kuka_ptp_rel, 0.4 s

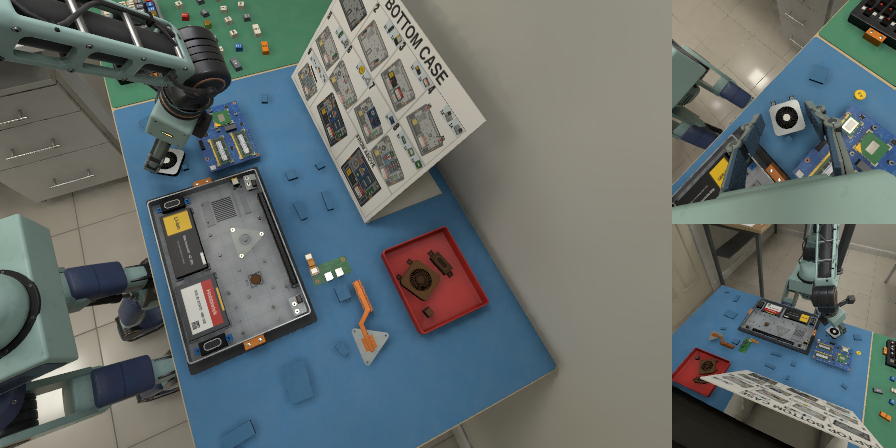R joints -6 26 10 109 22 68 40, 358 199 49, -43 31 -85, 60 80 0, 72. Torso joints 229. Camera 451 -280 632, 24 30 -92, 89 -45 8

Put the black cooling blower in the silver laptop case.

PTP_REL {A1 -0.34, A2 1.11, A3 0.30, A4 0.56, A5 -0.05, A6 -1.68, A7 -0.89}
